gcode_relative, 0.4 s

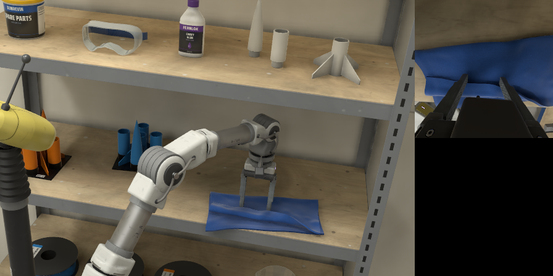R 566 112 28, -2 -1 -100, 68 -73 0, 66. Camera -306 -872 930, 51 72 -47, 83 -55 6

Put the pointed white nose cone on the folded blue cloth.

G91 G1 X-9.5 Y-9.4 Z11.8 A-2.0 B2.5 C-0.1 S65.7
